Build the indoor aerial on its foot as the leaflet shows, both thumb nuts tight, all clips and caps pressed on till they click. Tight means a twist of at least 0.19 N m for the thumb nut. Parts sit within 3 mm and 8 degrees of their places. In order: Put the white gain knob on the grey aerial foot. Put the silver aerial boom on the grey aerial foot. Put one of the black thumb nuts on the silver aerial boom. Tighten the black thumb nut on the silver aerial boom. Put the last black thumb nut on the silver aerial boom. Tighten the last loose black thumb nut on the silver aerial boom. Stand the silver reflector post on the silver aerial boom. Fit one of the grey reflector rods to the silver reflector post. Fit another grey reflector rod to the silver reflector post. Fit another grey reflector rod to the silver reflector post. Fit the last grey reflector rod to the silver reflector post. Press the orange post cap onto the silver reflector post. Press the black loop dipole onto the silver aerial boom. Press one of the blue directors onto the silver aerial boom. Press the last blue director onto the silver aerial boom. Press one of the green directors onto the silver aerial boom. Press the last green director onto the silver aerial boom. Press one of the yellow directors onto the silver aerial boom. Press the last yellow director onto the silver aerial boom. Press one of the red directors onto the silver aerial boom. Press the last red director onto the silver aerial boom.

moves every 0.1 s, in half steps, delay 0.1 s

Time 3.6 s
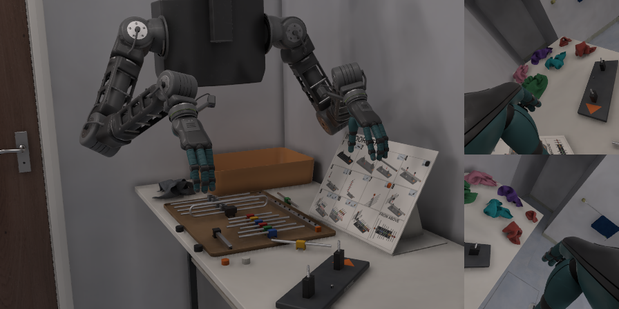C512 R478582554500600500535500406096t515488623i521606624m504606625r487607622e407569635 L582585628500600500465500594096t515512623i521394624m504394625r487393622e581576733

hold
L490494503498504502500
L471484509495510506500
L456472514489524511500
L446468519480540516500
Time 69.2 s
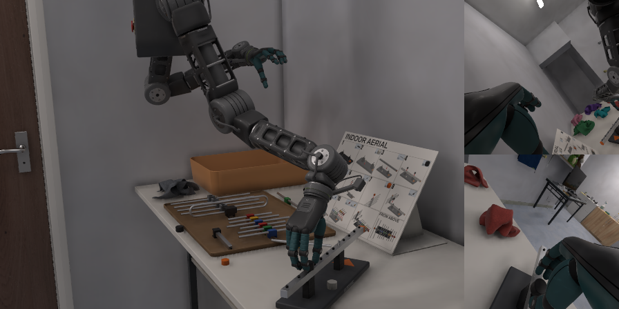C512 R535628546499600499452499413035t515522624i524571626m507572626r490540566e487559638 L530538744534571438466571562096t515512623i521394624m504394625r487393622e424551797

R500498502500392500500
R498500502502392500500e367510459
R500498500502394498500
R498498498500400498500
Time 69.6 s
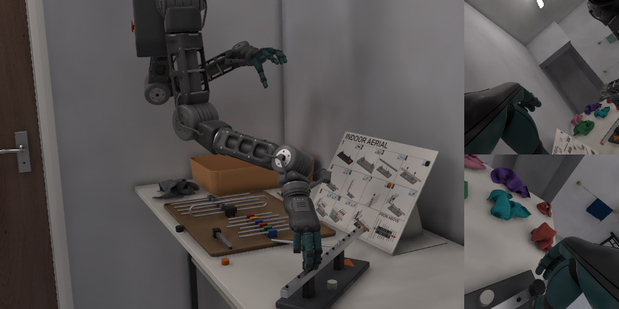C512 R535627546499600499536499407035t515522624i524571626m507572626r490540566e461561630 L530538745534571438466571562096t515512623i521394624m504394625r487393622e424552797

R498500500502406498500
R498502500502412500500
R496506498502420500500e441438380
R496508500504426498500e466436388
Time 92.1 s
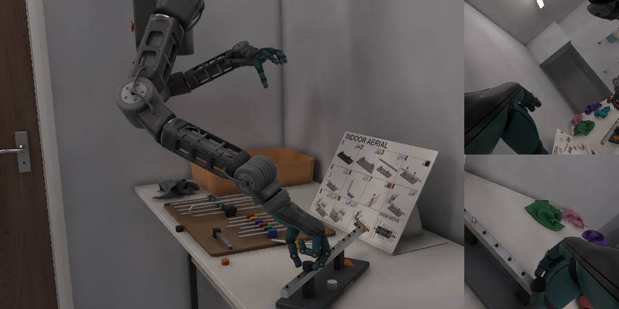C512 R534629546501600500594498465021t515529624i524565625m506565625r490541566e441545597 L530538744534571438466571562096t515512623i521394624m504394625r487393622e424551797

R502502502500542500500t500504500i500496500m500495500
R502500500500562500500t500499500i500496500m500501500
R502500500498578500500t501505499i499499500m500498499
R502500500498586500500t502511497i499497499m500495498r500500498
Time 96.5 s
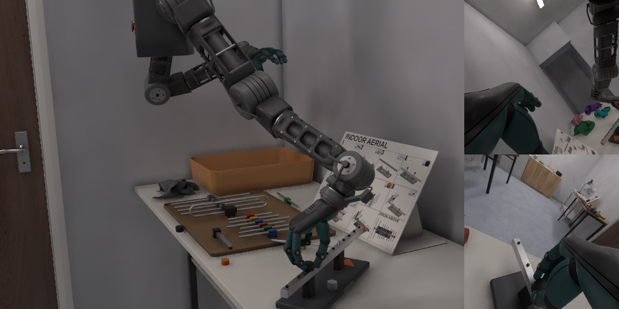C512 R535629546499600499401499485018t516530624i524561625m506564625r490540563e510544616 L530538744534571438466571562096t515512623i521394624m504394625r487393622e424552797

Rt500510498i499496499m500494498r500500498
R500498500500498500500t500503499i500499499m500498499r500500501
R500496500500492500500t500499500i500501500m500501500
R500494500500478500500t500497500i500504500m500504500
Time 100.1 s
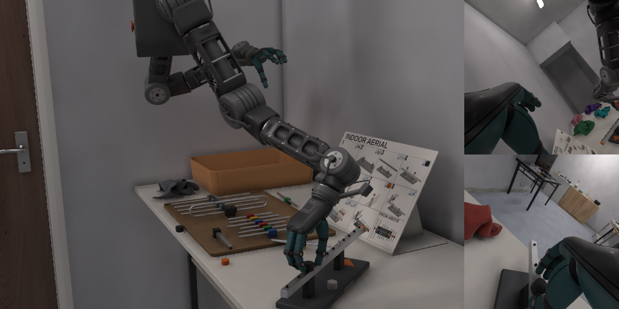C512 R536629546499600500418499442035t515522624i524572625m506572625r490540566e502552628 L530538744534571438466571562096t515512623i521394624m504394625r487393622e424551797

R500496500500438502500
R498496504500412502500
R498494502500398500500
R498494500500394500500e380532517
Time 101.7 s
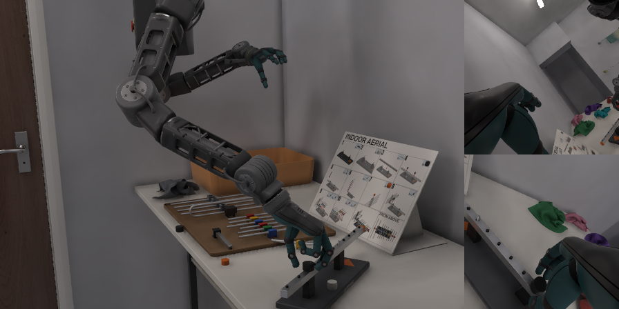C512 R534629546501600499597499474035t515522624i524572625m507572625r490540566e441543594 L530538744534571438466571562096t515512623i521394624m504394625r487393622e424552797

hold
hold
hold
R500500500500502500500t500504500i500496500m500496500
R502500500500506500500
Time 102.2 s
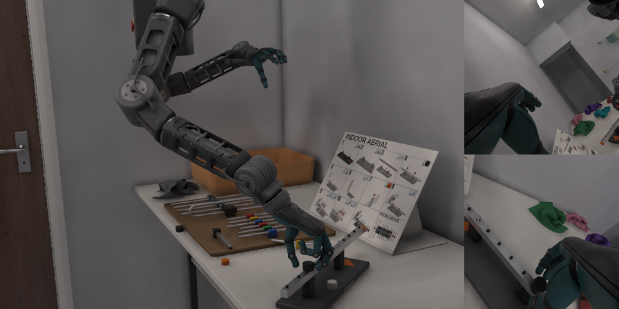C512 R534629546501600500596499473033t515523624i524571625m507571625r490540566e441542593 L530538744534571438466571562096t515512623i521394624m504394625r487393622e424552797

R502500500500508500500t500504500i500496500m500496500
R500500500500510498500t500504500i500496500m500496500
R500498500500514498500t500504500i500496500m500496500
R502500500500524500500t500504500i500496500m500496500
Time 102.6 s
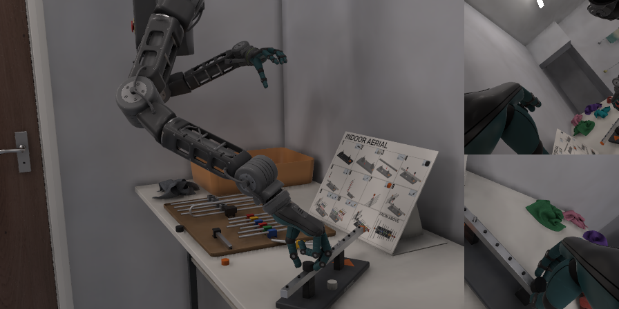C512 R534629546501600500595499467023t515528624i524566625m506566625r490540566e441544596 L530538744534571438466571562096t515512623i521394624m504394625r487393622e424552797

R504500500500544500500t500504500i500496500m500495500
R502500500500562500500t500499500i500496500m500501500
R502500500498578500500t501504499i499500500m500499499
R502500500498586500500t502510497i499498499m499496498r500500498
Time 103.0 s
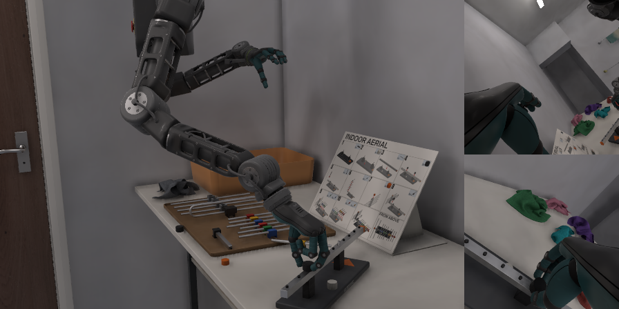C512 R535629546501600500578499437021t514528625i524562626m507564625r490540566e446555614 L530538744534571438466571562096t515512623i521394624m504394625r487393622e424552797

R502498500498592500500t502517495i498495498m499493497r500500497
R502498498498600500500i499493498r500500497
R504498498498606502500r500500497e631510577
R504498496498606502500m500494498r500500497
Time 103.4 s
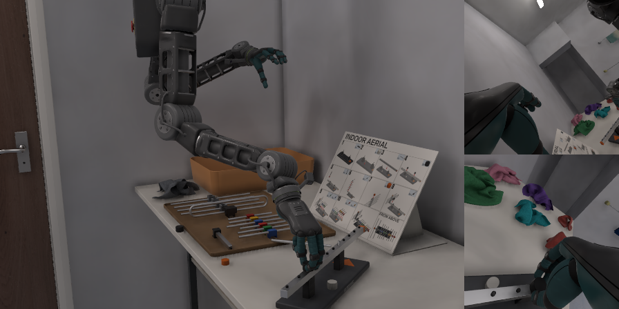C512 R535629546501600500510500400018t514530624i524562625m506563624r490540563e469562635 L530537745535571439466571562096t515512623i521394624m504394625r487393622e424552797

R502498496498606502500t503515496r500500497
R502498496498606500500r500501497
R503498494498608500500
R503498494498608502500r500501497
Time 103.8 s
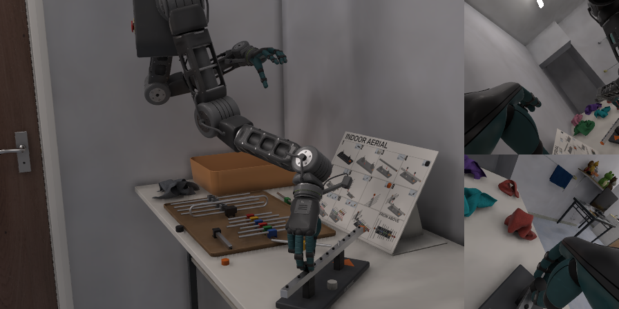C512 R535629547501600500446500416018t514530624i524562625m506563625r490541559e494557635 L530537744535571438466571562096t515512623i521394624m504394625r487393622e424552797

R501500494500606502500
R499500494500606500500
R498498496500580500500t504515496r500501499
R498498496500538500500
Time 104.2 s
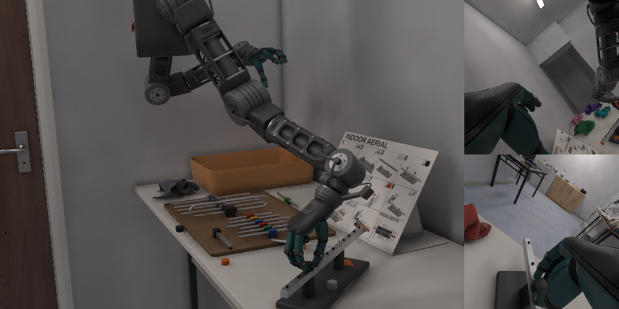C512 R536629546499600500403499476017t513530624i524562625m506563625r490542557e509545618 L530537744535571438466571562096t515512623i521394624m504394625r487393622e424552797

R498500496500510500500
hold
hold
R498498496
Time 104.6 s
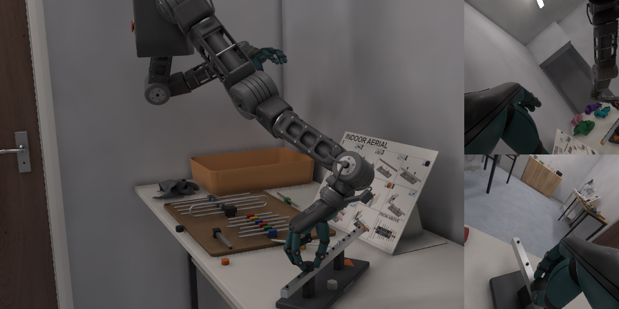C512 R536629547499600500401499484017t514530624i524562625m506563625r490543556e510544616 L530537744534571438466571562096t515512623i521394624m504394625r487393622e424552797

R498496496500496500500t502507498i499497499m500497499
R499496494500490500500t500499500i500501500m500501500
R500494496500478500500t500498500i500502500m500502500
R500492496500462500500t500496500i500504500m500505500
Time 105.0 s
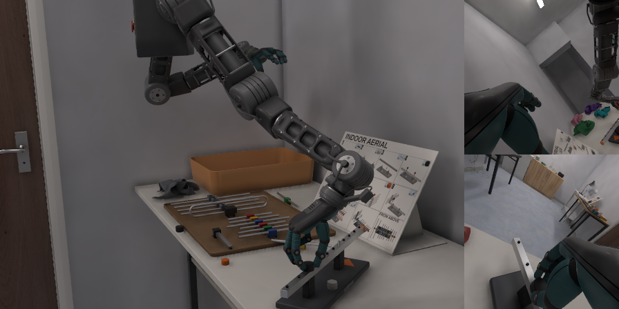C512 R535629546499600500402499480020t514528624i524563625m506564625r490543556e509546619 L530537744534571438466571562096t515512623i521394624m504394625r487393622e424552797

R500500502500450502500t500493500i500508500m500508500r500499503
R500508504500446502500t501494500i500507500r500499505
R502508502500462500500t501497500m500503500r500499505
Rr500499505
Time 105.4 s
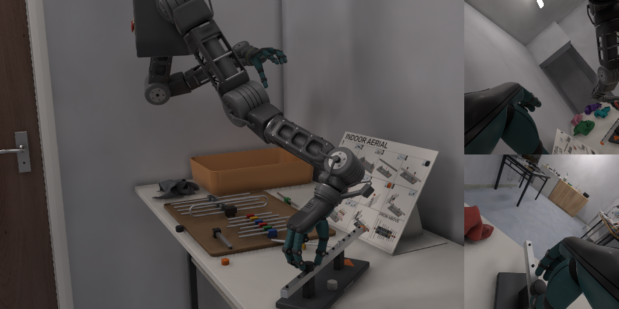C512 R535629546499600499415498448035t515522624i524571625m506572625r490542560e502552628 L530538744534571438466571562096t515512623i521394624m504394625r487393622e424552797

Rm501500500r500499505
hold
R498500500500496500500
R498498500500468500500
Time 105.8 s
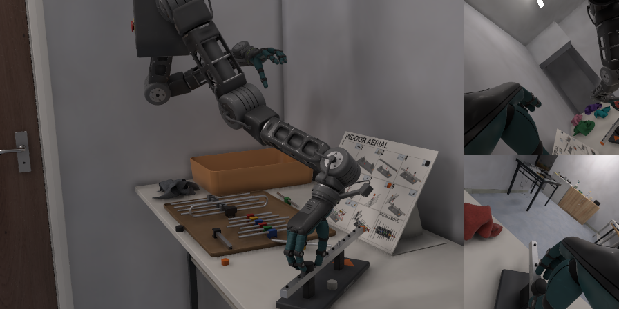C512 R536629546499600499416499445035t515522624i524571625m507572625r490540565e502552628 L530538744534571438466571562096t515512623i521394624m504394625r487393622e424552797

R500496502502438502500
R497496506502412502500
R500494502500396500500
R498496500500390500500
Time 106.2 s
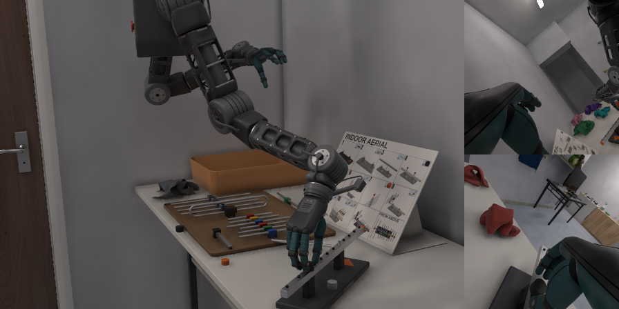C512 R535628546499600499452499412035t515522624i524571625m507572625r490540566e486559637 L530537744534571438466571562096t515512623i521394624m504394625r487393622e424552797

R500498500500390500500e376520494
R500498500500392500500
R498500500500394500500
R498500500502400498500
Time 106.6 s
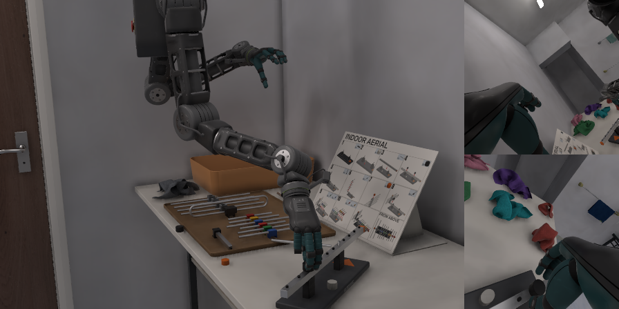C512 R535628546499600498538499407035t515522624i524571625m507572625r490540566e461561631 L530537744534571438466571562096t515512623i521394624m504394625r487393622e424551797

R498500498502406498500
R498502498502412498500
R498506500504420500500
R496508500504426500500
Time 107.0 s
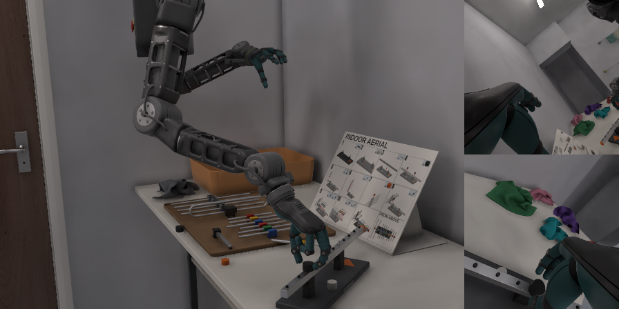C512 R535628546500600498582499443035t515522624i524571625m507572625r490540566e443551607 L530538744534571438466571562096t515512623i521394624m504394625r487393622e424551797

R496506498504440498500
R496502496502468498500
hold
hold
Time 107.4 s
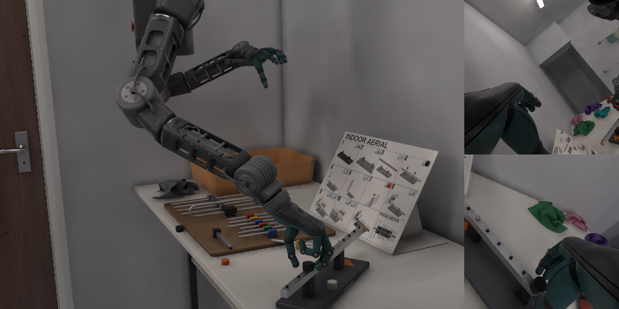C512 R534629546501600499597499474035t515522624i524571625m507572625r490540566e441543594 L530538744534571438466571562096t515512623i521394624m504394625r487393622e424551797

R500500498
hold
Rt500503500i500497500m500497500
R500500500500502500500t500505500i500496500m500496500
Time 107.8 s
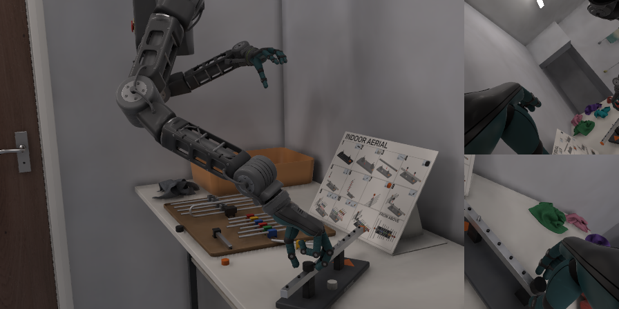C512 R534629546501600500597499474034t515522624i524571625m507571625r490540566e441543594 L530538744534571438466571562096t515512623i521394624m504394625r487393622e424551797

R500500500500504500500i500496500m500496500
R502500500500508500500t500504500i500496500m500496500
R502500500500510500500t500504500i500496500m500496500
R502500500500514500500t500504500i500496500m500495500
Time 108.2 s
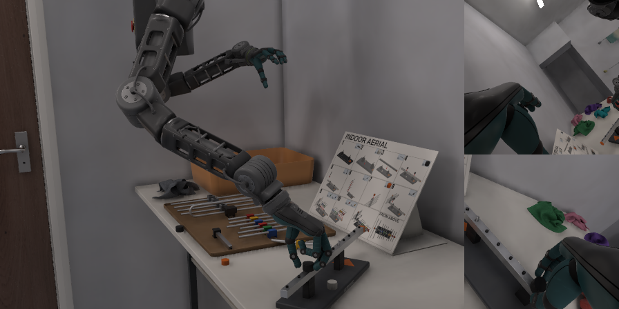C512 R535629546501600500595499469023t515528624i524565625m507566625r490540566e441544596 L530538744534571438466571562096t515512623i521394624m504394625r487393622e424551797

R500500500500520500500t500504500i500496500m500495500
R502500502500538500500t500499500i500498500m500498500
R502500502500560500500t501505498m499498499
R502500502498576500500t502512497i499496499m499496498r500500497
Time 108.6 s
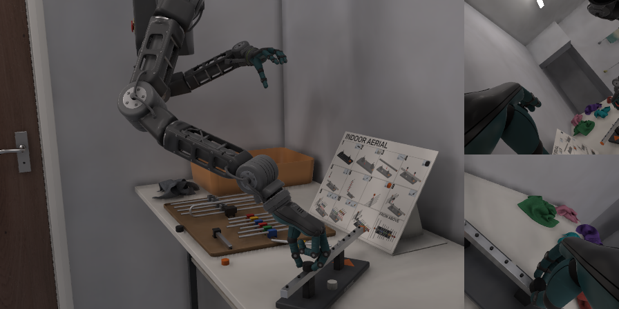C512 R535629546501600500583499445021t515528624i524563626m507564626r490540566e443551607 L530538744534571438466571562096t515512623i521394624m504394625r487393622e424551797

R500500500498584500500t502517495i499494498m499493497
R502498498498592500500t502515496m500493497r500500497
R502498496498600500500t502515496i499493498m500492497r500500497
R504498496498604500500
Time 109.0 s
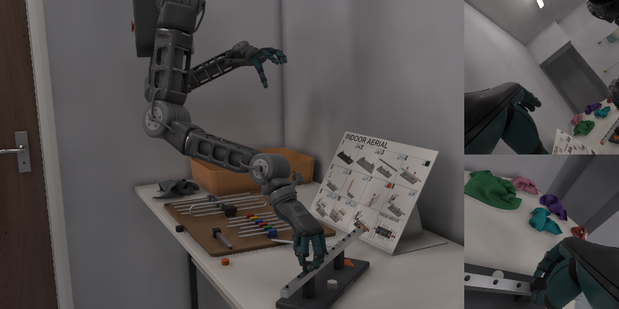C512 R535629546501600500532500405017t515530624i524562625m506563625r490541562e462561632 L530538745535571438466571562096t515512623i521394624m504394625r487393622e424551797

R502498496498606502500r500500497e630496550
R502498496498606502500r500501497
R502498496498606502500
R502498496498606500500
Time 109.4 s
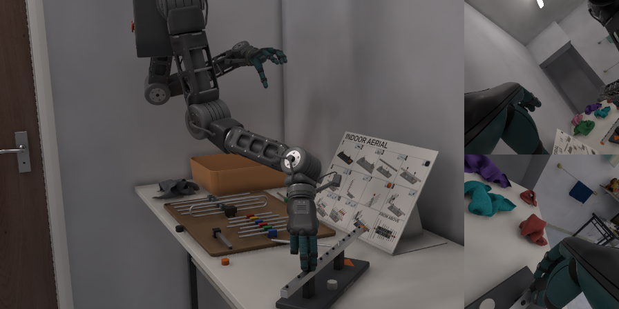C512 R535629546501600500467500406017t514530624i524561625m506563625r490541558e488559638 L530538744535571438466571562096t515512623i521394624m504394625r487393622e424552797

R500500496498606500500t504516495r500501498
R500500496498606502500
R499500494500608502500
R498500496500588500500
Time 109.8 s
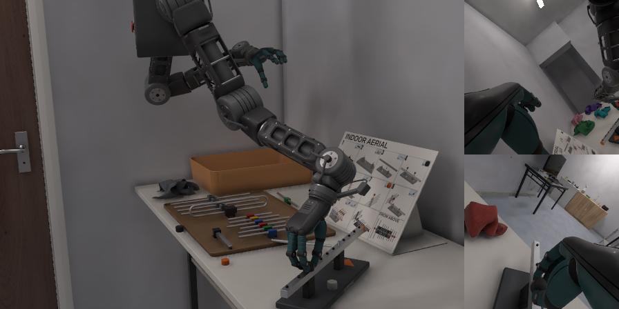C512 R535629546499600499407499464017t514531624i524561625m506563625r490542556e507548623 L530537745535571438466571562096t515512623i521394624m504394625r487393622e424552797

R498498496500546500500
R498498498500514500500
hold
R498500496
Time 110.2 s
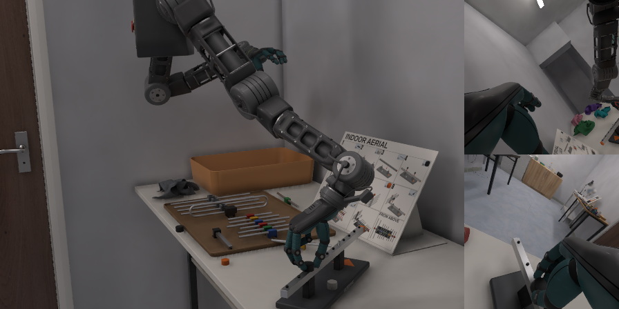C512 R536629547499600499401499484017t514531624i524562625m506563625r490542556e510544617 L530537744534571438466571562096t515512623i521394624m504394625r487393622e424552797

hold
hold
R498498496500496500500t502508498i499496499m500496499
R498496496500492500500t500501500i500499500m500499500
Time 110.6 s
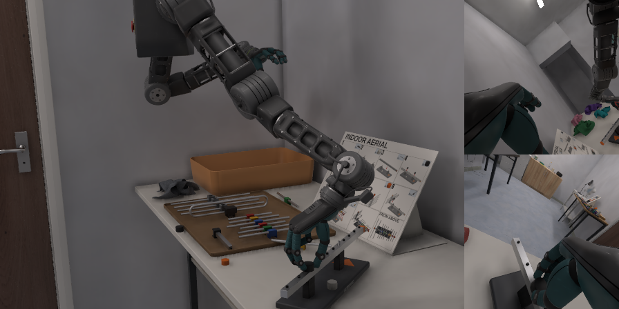C512 R535629547499600499402499482018t514530624i524562625m506563625r490542556e510544617 L530537744534571438466571562096t515512623i521394624m504394625r487393622e424552797

R500492496500478500500t500498500i500502500m500502500
R500492496500462500500t500497500i500504500m500504500
R500500500500448500500t501493500i500509500m500508500r500499502
R502508504502444500500t501492500i500508500m500507500r500499505
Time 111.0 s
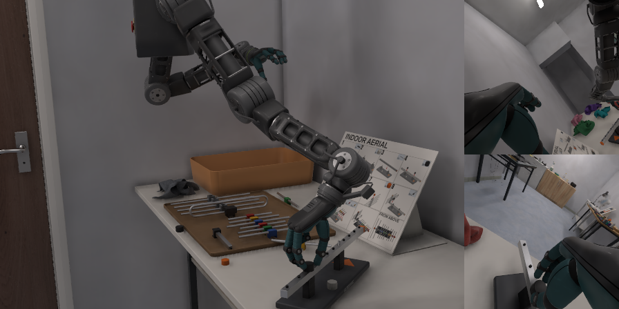C512 R535628546499600499411499455030t515524624i524568625m506570625r490542557e506549625 L530538744534571438466571562096t515512623i521394624m504394625r487393622e424552797

R502508504500464500500t501496500r500498506
R500502500500486500500r500499506
Rr500499505
R500500500r500500503
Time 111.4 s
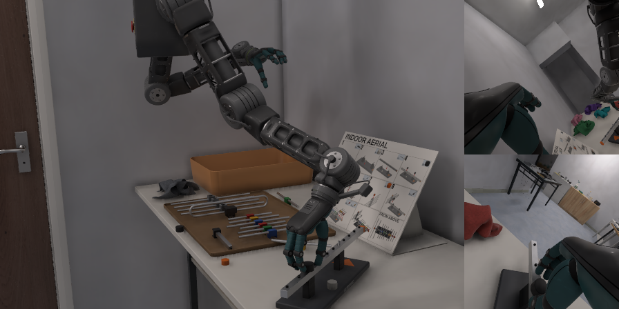C512 R535629546499600499417499445036t515521624i524571625m506572625r490540564e502552628 L530537744534571438466571562096t515512623i521394624m504394625r487393622e424552797

hold
hold
R500498500500470500500
R500496500500436500500
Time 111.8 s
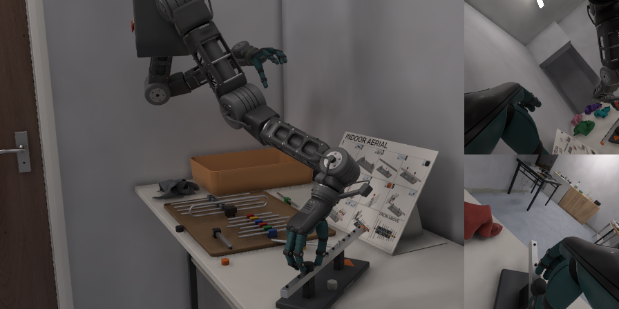C512 R536629546500600499425499434036t515521624i524572625m506572625r490540566e501553630 L530537744534571438466571562096t515512623i521394624m504394625r487393622e424552797

R497498506500408502500
R498494502500396502500e394538542
R500494500500392500500e371532508
R498498500500392500500
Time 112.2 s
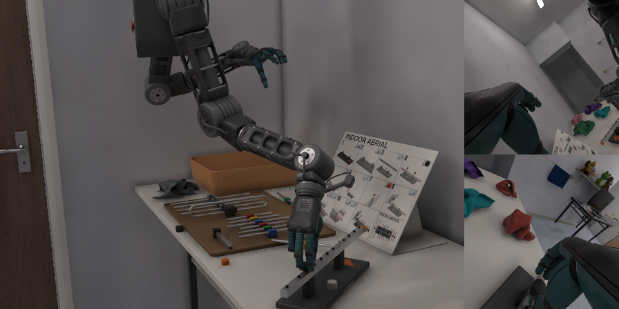C512 R535628546499600499480499402036t515521624i524572625m506572625r490540566e480561637 L530537744534571438466571562096t515512623i521394624m504394625r487393622e424552797

R498500500500392500500e367508459
R500498500500394500500
R498498500502400500500
R498500500502406498500
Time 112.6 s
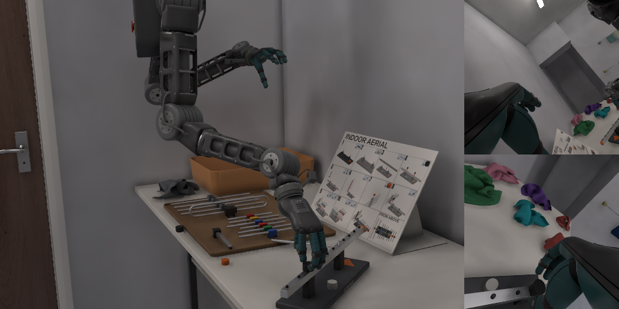C512 R535628546499600498552499415036t515521624i524572625m506572625r490540566e454560625 L530538744534571438466571562096t515512623i521394624m504394625r487393622e424552797

R498502500502412498500
R496506500502420498500e443436380
R498508498504426500500
R498508498504438500500e491440405
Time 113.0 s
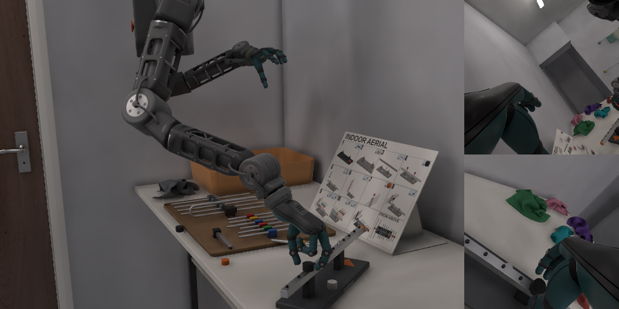C512 R535629546501600499591499459036t515521624i524572625m506572625r490540566e442547601 L530537744534571438466571562096t515512623i521394624m504394625r487393622e424551797

R496502496502462500500
hold
hold
hold
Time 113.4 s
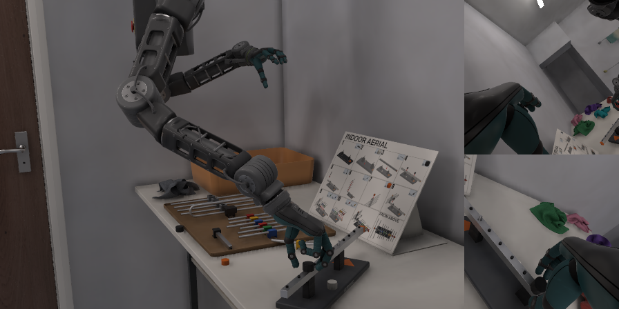C512 R534629546501600500597499475036t515521624i524572625m506572625r490540566e441543594 L530537744534571438466571562096t515512623i521394624m504394625r487393622e424552797

hold
Rt500501500i500499500m500499500
R500500500500504500500t500505500i500495500m500495500
R500500498500506500500
R500500500500508498500t500505500i499495500m500495500
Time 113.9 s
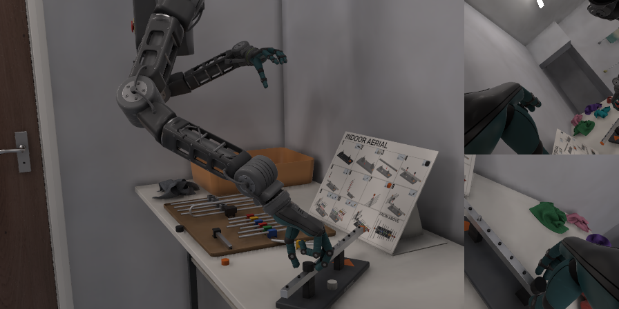C512 R534629546501600500596499473030t515524624i524569625m506569625r490540566e441543595 L530538744534571438466571562096t515512623i521394624m504394625r487393622e424552797

R500500500500510498500t500504500i499495500m500495500
R500500500500516500500t500504500i500495500m500495500
R502500500500524500500t500504500i500497500m500495500
R502500502500542500500t500499500i500501500m500497500
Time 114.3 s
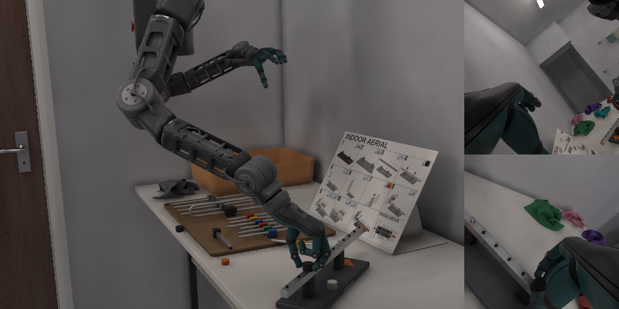C512 R535629546501600500593499464020t515529625i524563626m506564626r490540566e441546599 L530538744534571438466571562096t515512623i521394624m504394625r487393622e424552797

R502500502498562500500t500506498i499497499m500498498
R502500502498578500500t501512496i499494498m500495497r500500497
R502500500498586500500t502516495i499492497m500493496
R502498498498592500500i499492498m500492497r500500497
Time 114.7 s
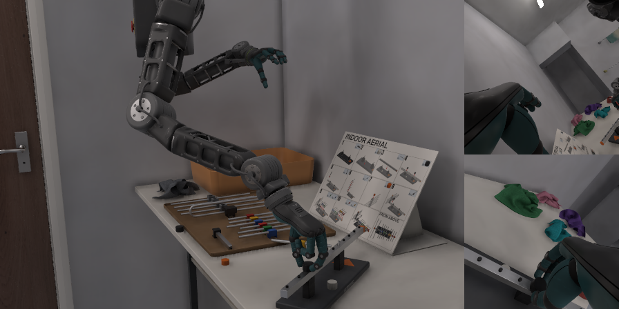C512 R535629546501600500561499421018t514530624i524562625m506563625r490540563e451558621 L530538744534571438466571562096t515512623i521394624m504394625r487393622e424552797

R504498498498600500500r500500497
R504498498498606500500e631508577
R504498498498606502500t503515496r500500497
R502498498498606502500
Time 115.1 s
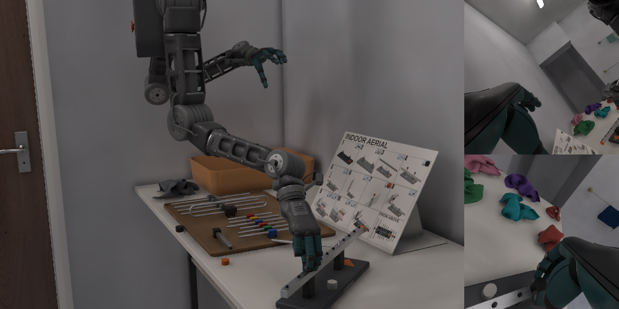C512 R535630546501600500501500400017t514530624i524562625m506563625r490540560e476561638 L530537744535571438466571562096t515512623i521394624m504394625r487393622e424551797

R502498498498606500500r500501497
R502500496498606500500
R502500496500606500500
R501500494500608500500r500501499
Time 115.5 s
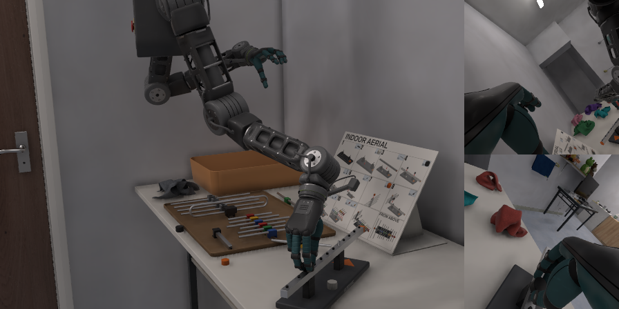C512 R535630547500600499431499427017t515530624i524562625m506562625r490541557e499554632 L530537744535571438466571562096t515512623i521394624m504394625r487393622e424551797

R501500494500606500500
R500500496500580502500
R500498496500538502500t504515496r500501499
R498500498500510500500
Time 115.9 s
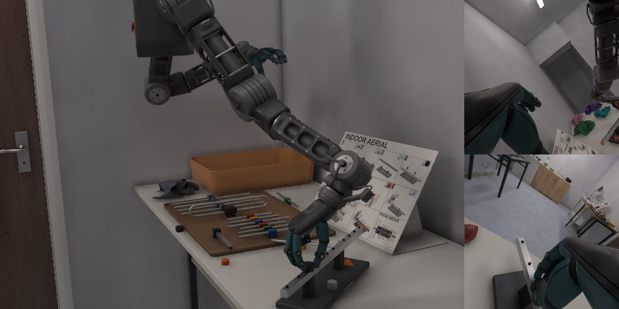C512 R535629547498600499401498483017t514530624i524562625m506563625r490542556e510544616 L530538744535571438466571562096t515512623i521394624m504394625r487393622e424552797

R498500496
Rm500494498
R500498496500498500500t502507498i499497499m500497499
R500496496500496500500t500499500i500501500m500501500
